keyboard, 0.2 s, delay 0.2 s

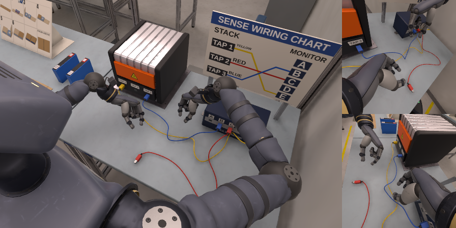R 52 697 507, -29 90 -33, -48 15 86, 13, tips 15 27 124, 15 67 126, 6 43 74, -10 40 66, -21 39 59. L -132 727 492, 30 62 -72, -74 -33 -59, 14, tips 15 -27 124, 15 -67 125, 6 -44 75, -10 -40 66, -22 -39 59. Base. Camera 1692, 0 80 60, 100 -1 0

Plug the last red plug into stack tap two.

R> d3 r1 w1 e1 L> d9 f10 s16 i2 e15 l4
